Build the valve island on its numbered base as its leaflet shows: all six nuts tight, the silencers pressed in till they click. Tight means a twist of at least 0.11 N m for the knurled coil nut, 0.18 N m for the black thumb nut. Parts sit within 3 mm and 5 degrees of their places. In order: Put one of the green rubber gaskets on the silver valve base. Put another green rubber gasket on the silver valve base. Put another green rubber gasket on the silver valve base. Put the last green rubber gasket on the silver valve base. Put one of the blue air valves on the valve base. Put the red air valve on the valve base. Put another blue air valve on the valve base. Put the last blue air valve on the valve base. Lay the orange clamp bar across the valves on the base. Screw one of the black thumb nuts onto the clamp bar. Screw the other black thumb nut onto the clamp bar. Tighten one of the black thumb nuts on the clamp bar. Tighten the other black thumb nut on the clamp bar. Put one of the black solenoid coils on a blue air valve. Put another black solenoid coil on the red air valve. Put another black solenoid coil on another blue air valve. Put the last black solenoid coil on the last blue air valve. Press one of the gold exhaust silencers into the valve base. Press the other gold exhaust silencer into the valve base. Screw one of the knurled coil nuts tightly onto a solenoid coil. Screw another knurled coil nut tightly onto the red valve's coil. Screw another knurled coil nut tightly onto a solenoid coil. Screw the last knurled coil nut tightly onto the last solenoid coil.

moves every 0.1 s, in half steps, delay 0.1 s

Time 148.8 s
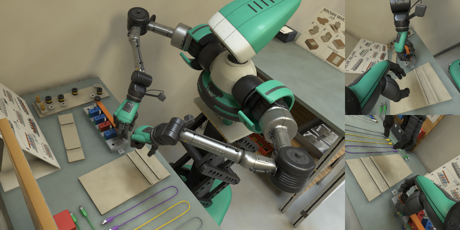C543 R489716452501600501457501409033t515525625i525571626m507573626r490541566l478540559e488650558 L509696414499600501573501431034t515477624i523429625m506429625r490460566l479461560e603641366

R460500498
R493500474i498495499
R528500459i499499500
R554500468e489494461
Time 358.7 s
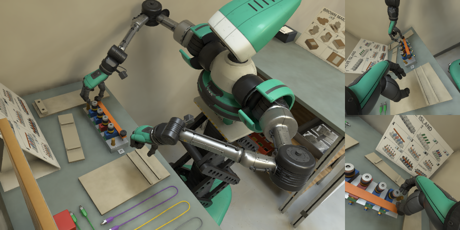C543 R451712486501600501415501448026t515526625i523567625m506568625r490540566l479540559e499648578 L509696415499600501573501431034t515477624i523429625m506429625r490460566l479461560e603640366

R529498442
R544498456m501500500
R536498489
R517500525
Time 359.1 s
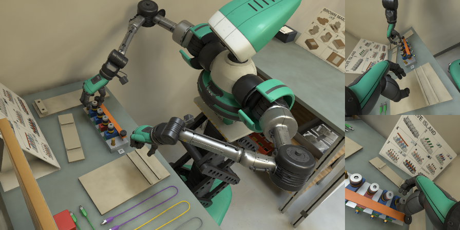C543 R457712478500600501415501447027t515526625i523567625m507567625r490540566l479540559e496647573 L509696414499600501573501431034t515477624i523429625m506429625r490460566l479461560e603640366

R492500551
R474500555
R464502543m499495499e516498524
R465502521m499497499e501494499
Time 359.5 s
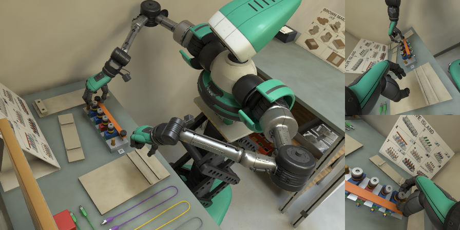C543 R454712486500600501415501447030t515526625i524572626m507569626r490540566l479540559e500649580 L509696414499600501573501431034t515477624i523429625m506429625r490460566l479461560e603640366

R481500482
R504500451
R529500442m500501500
R542498457
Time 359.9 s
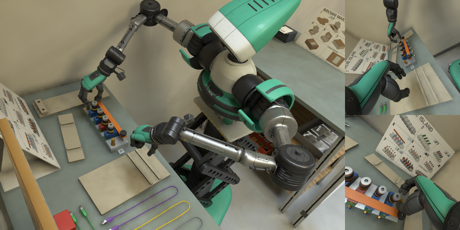C543 R453712480501600501415502448030t512523625i523567625m506567625r490540566l479540559e496647574 L509696415499600501573501431034t515477624i523429625m506429625r490460566l479461560e603640366

R535498491
R516500524
R490500549
R474500555
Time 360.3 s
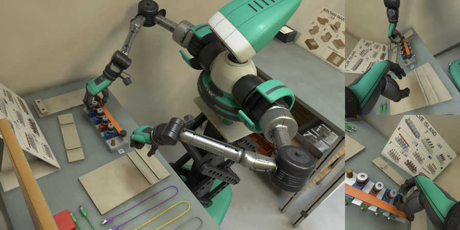C543 R457712481500600501415501448028t515526625i523567625m507571626r490540566l479540559e498648577 L509696414499600501573501431034t515477624i523429625m506429625r490460566l479461560e603640366

R465502542m500495499
R466502519
R483500481m500499500
R501498450e471480459
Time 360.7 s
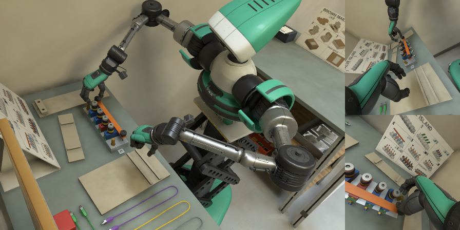C543 R451712486501600501415501448026t515526625i523567625m507567625r490540566l479540559e499649578 L509696415499600501573501431034t515477624i523429625m506429625r490460566l479461560e603640366

R527498443
R542498457
R536498489t503504499
R516500524
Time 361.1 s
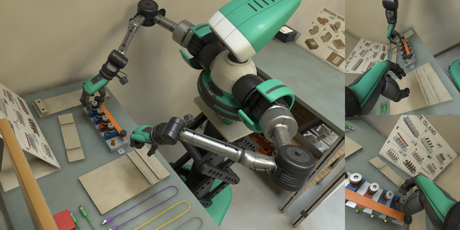C543 R456712478501600501415501447027t514525625i523567625m506568625r490540566l479540559e496646573 L509696414499600501573501431034t515477624i523429625m506429625r490460566l479461560e603640366

R492500551
R474500555
R465502542
R465502521
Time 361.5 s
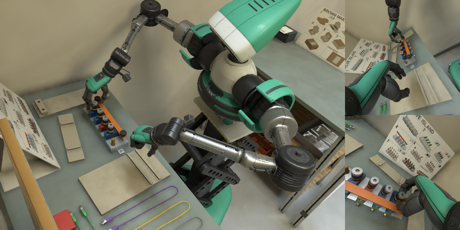C543 R453712487501600501415501448028t515526624i524571626m506568625r490540566l479540559e500649580 L509696414499600501573501431034t515477624i523429625m506429625r490460566l479461560e603640366

R481500482
R503498452
R529500442e471480456
R544498456e483486469
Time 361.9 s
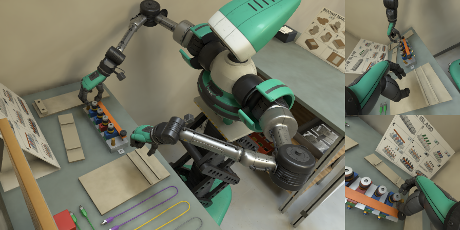C543 R452712482501600501415502448029t512523624i523567625m506568625r490540566l479540559e496647574 L509696415499600501573501431034t515477624i523429625m506429625r490460566l479461560e603640366

R536498489
R517500525
R492502551
R474500555
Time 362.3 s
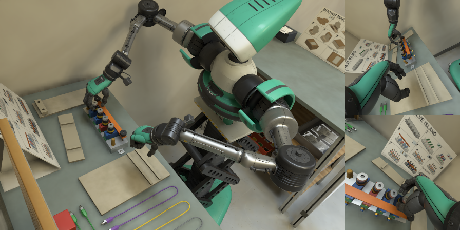C543 R457712481500600501415501447028t515526624i523567625m507571626r490540566l479540559e498647577 L509696414499600501573501431034t515477624i523429625m506429625r490460566l479461560e603640366

R464502543
R465502521m500497499
R481500482
R503498449
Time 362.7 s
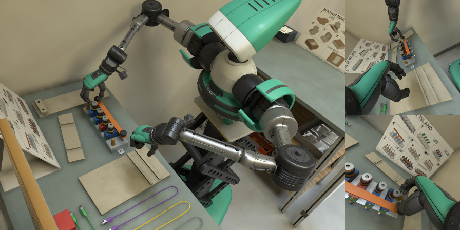C543 R451712487501600501415501448027t515526624i523568625m506568625r490540566l479540559e499648578 L509696415499600501573501431034t515477624i523429625m506429625r490460566l479461560e603640366

R529498442
R544498456e482486471
R536500489t503504500
R514500525
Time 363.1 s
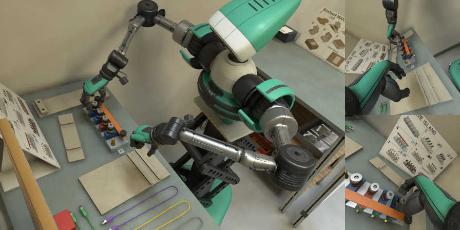C543 R456712478501600501415501447027t515525624i523567625m507567625r490540566l479540559e495646573 L509696414499600501573501431034t515477624i523429625m506429625r490460566l479461560e603640366

R492498551
R474498555
R465500542
R465502524
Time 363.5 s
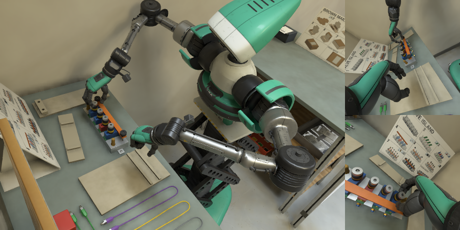C543 R454712486500600501415501447029t515526624i524572626m507569625r490540566l479540559e500649580 L509696414499600501573501431034t515477624i523429625m506429625r490460566l479461560e603640366

R478500509
hold
hold
R500500500
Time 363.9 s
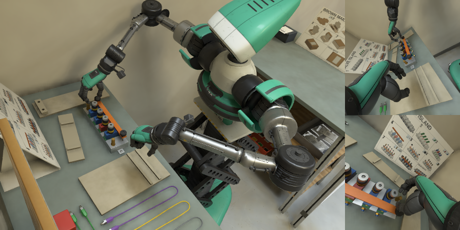C543 R450712488501600501415501448026t515526624i523567625m507567625r490540566l479540559e500649580 L509696414499600501573501431034t515477624i523429625m506429625r490460566l479461560e603640366

R500500494
R504500472
R511498450
R529498445
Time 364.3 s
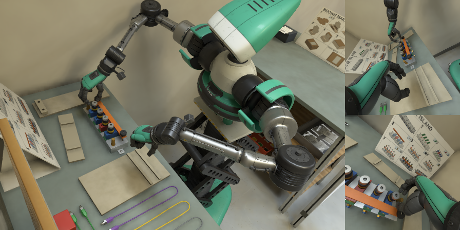C543 R451712483501600501415501448027t514525625i523567625m507567625r490540566l479540559e497648576 L509696415499600501573501431034t515477624i523429625m506429625r490460566l479461560e603640366

R542500457t501501500e483486472
R536500489
R516500524
R492500551
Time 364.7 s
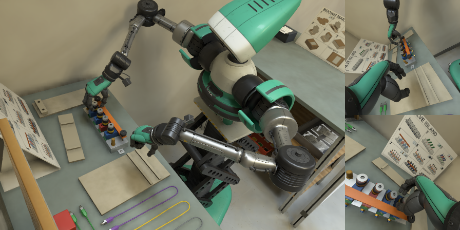C543 R457712480500600501415501448027t515526625i523567625m507568625r490540566l479540559e497647575 L509696414499600501573501431034t515477624i523429625m506429625r490460566l479461560e603640366

R474500555
R466500543
R466500519
R483500481
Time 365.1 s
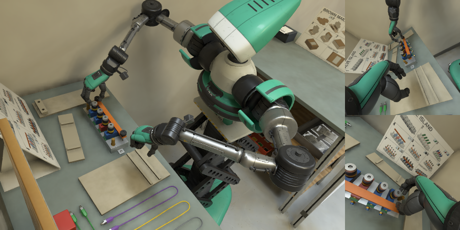C543 R451712487501600501415501448027t515526625i523568625m507567625r490540566l479540559e500649580 L509696415499600501573501431034t515477624i523429625m506429625r490460566l479461560e603640366

R501500450
R527498443
R542498457e483486472
R536500489
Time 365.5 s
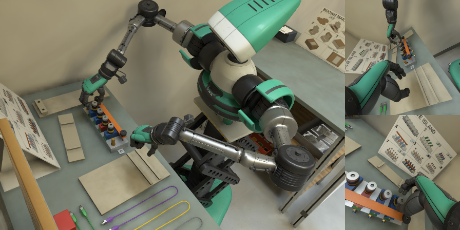C543 R456712478501600501415501447027t515525625i523567625m507567625r490540566l479540559e495646573 L509696414499600501573501431034t515477624i523429625m506429625r490460566l479461560e603640366

R516500524
R492500551
R474498555
R468500536
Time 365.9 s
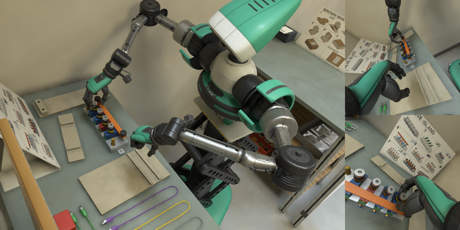C543 R455712485500600501415501447030t515526625i524571626m507570626r490540566l479540559e499648579 L509696414499600501573501431034t515477624i523429625m506429625r490460566l479461560e603640366

R472502511501496499500
R494500484500476500500
R512498471501460501500i500499500
R514498477501468501500
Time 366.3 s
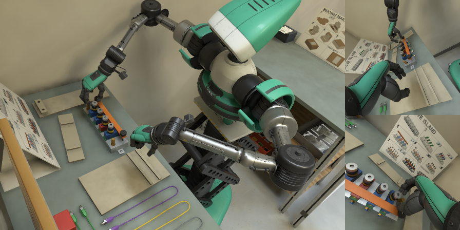C543 R453712483500600502426501433027t515526625i523567625m507567625r490540566l479540559e499648578 L509696414499600501573501431034t515477624i523429625m506429625r490460566l479461560e603640366

R508500491500486500500
Ri500501500
hold
hold
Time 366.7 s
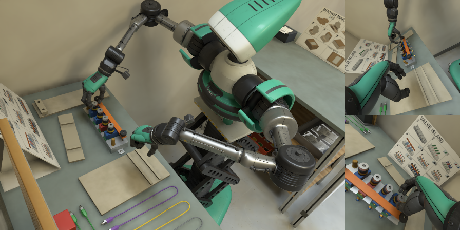C543 R454712482500600501428501431027t515526625i523568625m507567625r490540566l479540559e499648578 L509696414499600501573501431034t515477624i523429625m506429625r490460566l479461560e603640366

hold
R500498500500506500500t500506500i500495500m500496500
R501498501499512499500i500490500
R501498501499518499500t500506500i500495500m500496500
R500500500499526499500t500501500i500495500m500495500
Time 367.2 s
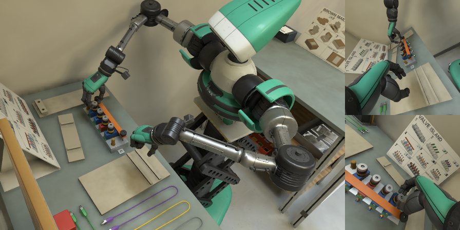C543 R454712482501600501424501435018t515530625i524562626m507564625r490540566l479540559e499648578 L509696414499600501573501431034t515477624i523429625m506429625r490460566l479461560e603640366

R500500500500544500500t501511497i499496498m499495498r500500499e486488478
R500500500500562500500t502522492i498490496m499491496r500500497l500500498
R501500499500572500500t503524491i498490496m499490495l501500497
R500500497500576500500t503521492m500491496r500500497
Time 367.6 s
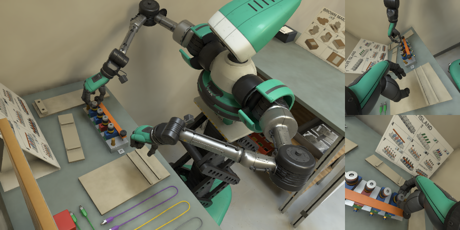C543 R454712482502600500404502470014t514533624i523561625m506563625r490540564l479540557e495646572 L509696414499600501573501431034t515477624i523429625m506429625r490460566l479461560e603640366

R499498499500578500500r500500497l501501498e468486437
R499498499500578500500t504523491i498489496m500489495r500500497l500500498
R499498499500580500500t505525490i498487496m499488495r500500497l500500498e473486431
R499498499500578500500t506528488i498486495m499486494r500500497l500500498
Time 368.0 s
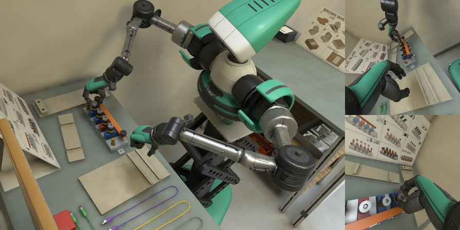C543 R454712482501600499402501518014t512533624i523561625m507563625r490540561l479540555e489644560 L509696414499600501573501431034t515477624i523429625m506429625r490460566l479461560e603640366

R500498500499576499500t508528488i498487495l500501498
R500500500499572499500m499486493r500501497l500501498e485500441
R500500500501556499500t511528488m499485493l500501498
R501498501501536499500
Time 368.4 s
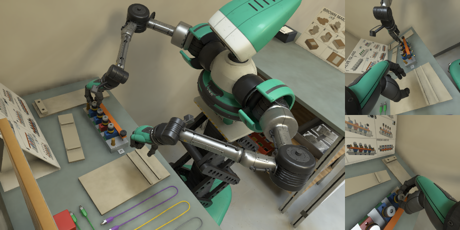C543 R453712482500600498423501564013t509533623i524559624m506564625r490541558l479541552e485644547 L509696414499600501573501431034t515477624i523429625m506429625r490460566l479461560e603640366

R501498501500518500500t513528488i497489496r499501499l500501499
hold
Ri498490496m499483492r499501499
hold
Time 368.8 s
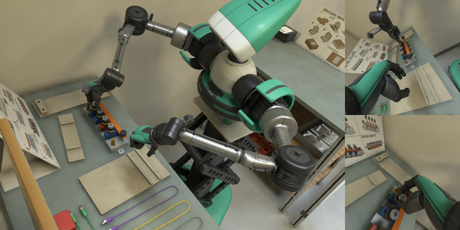C543 R453712482500600499431501572013t514534624i523558624m506565625r490542556l478542551e485644546 L509696414499600501573501431034t515477624i523429625m506429625r490460566l479461560e603640366

Rt506521492i499492497m499487494
R503498503t502507498i499498499m500495498
Rt500499500i499501500m500501500
R503496503t500499500i499502500m500501500
Rt500499500i499502500m500501500
Rt500498500i500502500m500502500
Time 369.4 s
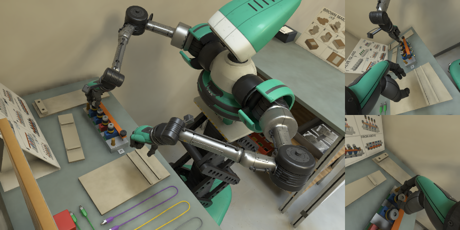C543 R453712482500600499431501573017t513531624i524561625m507567625r490542556l478542551e485644546 L509696414499600501573501431034t515477624i523429625m506429625r490460566l479461560e603640366

R503500503500494500500t500495500i500504500m500504500r500499502l500499501
R501500501500472500500t501494500i500505500m500503500r500500504l500500503
R501500501500446500500t501496500i500506500m499500500r500499503l500499504
R501500501500420500500i500503500m500498500r500499506l501498506e516494563
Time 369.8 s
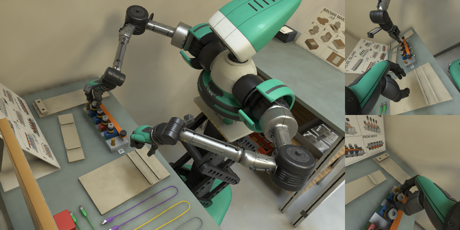C543 R453712482501600499423501564027t514526624i523566625m507570625r490541559l478542553e486644550 L509696414499600501573501431034t515477624i523429625m506429625r490460566l479461560e603640366

R501500501500406500500t501500500m500498500
R501498501501398501500r500500504l500500502
R500498503501398501500r500500502l500500502
R501500501500398500500r500500502e539514583
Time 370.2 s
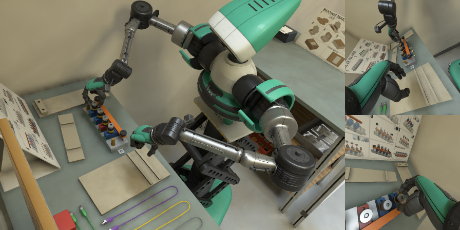C543 R454712482501600501400501503027t515526624i524568625m506568625r490540564l478540558e492645567 L509696414499600501573501431034t515477624i523429625m506429625r490460566l479461560e603640366

R501500501500398500500l501499502
R500498500499408501500
R499498501497426503500
R499498501497456500500
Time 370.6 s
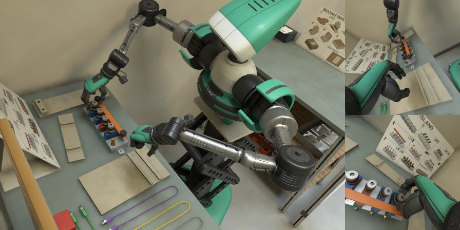C543 R454712482501600502419502441027t515526624i524568625m506568625r490540566l479539560e498648578 L509696414499600501573501431034t515477624i523429625m506429625r490460566l479461560e603640366

hold
hold
hold
R500500500499506501500t500504501i500496501m500495500
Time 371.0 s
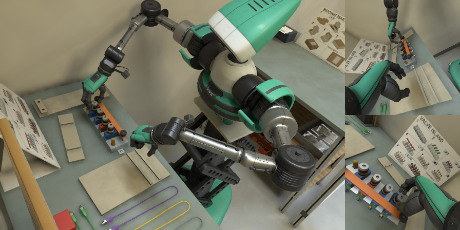C543 R454712482501600501428502431027t515526624i524568625m506568625r490540566l479539560e499648578 L509696414499600501573501431034t515477624i523429625m506429625r490460566l479461560e603640366

R500500500500512500500t500510501i500490501
R501500499500520500500t500507500i500493500m500495500
R501498499500526500500t500506500i500494500m500495500
R501500499500542500500t501507498i500495499m500497499e488488484
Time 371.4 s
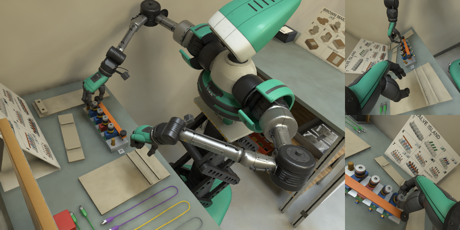C543 R454712482501600500420501441017t514530625i524562626m507563626r490540566l479539560e498648577 L509696414499600501573501431034t515477624i523429625m506429625r490460566l479461560e603640366

R501500499500558500500t503519494i498490497m499492497r500500498l500500498
R500500497500570500500t505528488i497486494m499487493r500500497l501500497
R499500499500574500500t506526490i497488495m499488494
R497498500500576500500t505517495i499493498m500490496r500500497l501501497e469484439
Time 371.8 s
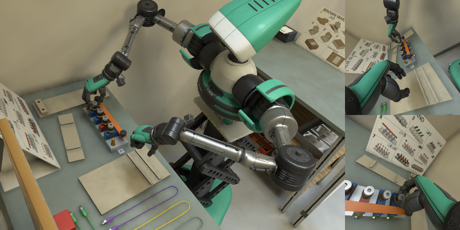C543 R454713482501600500402501481013t512533624i524558625m506564625r490540563l479539557e494646570 L509696414499600501573501431034t515477624i523429625m506429625r490460566l479461560e603640366

R499498501500578500500t507520493i499493497m499489495r500500497
R499498501500576500500t509523492i498491497m499486494l500500498
R499498501499570499500t511525491r500501497l500500498e478492436
R500500503501552499500l500500498
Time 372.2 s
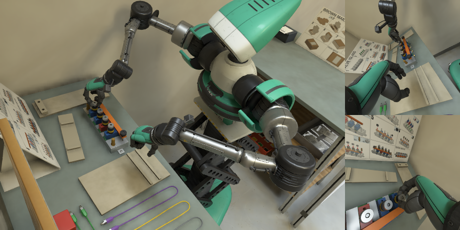C543 R453712481501600498407501537010t516535624i524555624m506565626r490541560l479540554e488644557 L509696414499600501573501431034t515477624i523429625m506429625r490460566l479461560e603640366

R501498504501536499500t507524491m499484493r500501497l500501498
Rt501520492m499483493l500501498
Rt495512495m499482492r500501498l500501498
R507498507500502500500t496514494i499495498m500488495
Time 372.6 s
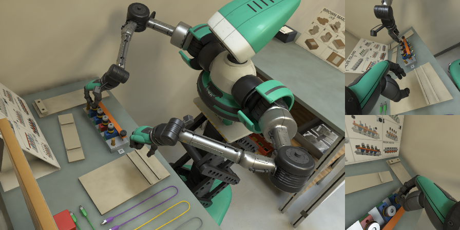C543 R453712481501600499412501547002t522541623i523553624m505564626r490541557l478541552e487643553 L508696414499600501573501431034t515477624i523429625m506429625r490460566l479461560e603640366

Rt495513495r500501499l500501499
Rt495512495i499497499m501489496r500501499
Rt496509497m500492497
Rt499503499i500499500m499497499
R507498507t500499500i500500499m499500500r500499501l500499500
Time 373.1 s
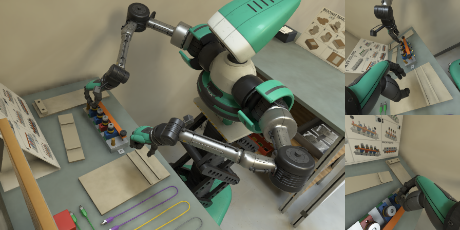C543 R453712481500600499412501548004t522540623i523553624m506565626r490543556l478542551e487643552 L509696414499600501573501431034t515477624i523429625m506429625r490460566l479461560e603640366

Rt500499500i500501500m499501500
Rt499498500i500501500m500501500
Rt499498500i500502500m500502500
Rt498492500i500507500m500505499r500500501l501500501
Rt495487501i501513500m500507499r500500503l501499503
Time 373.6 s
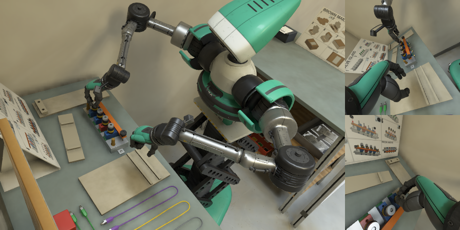C543 R453712481500600499412501548010t523537623i524557624m506568626r490541557l478541551e487643553 L509696414499600501573501431034t515477624i523429625m506429625r490460566l479461560e603640366

R503492506t494488501i500514500m500504499r500499503
R501480504t495493501i499510500m500499500r500499507l501499505
R498462518i499502501m501496500
R495444548t498500500i500498501l500499504
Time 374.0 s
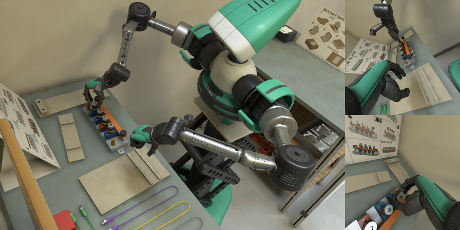C543 R454708483500600499412501548032t516525624i523572625m506571625r490540564l479540557e488642555 L509696414499600501573501431034t515477624i523429625m506429625r490460566l479461560e603640366

R490428579r500500502l500500502
R489422601t499500500m500499500l500500502e546492596
R487430600
R490446579
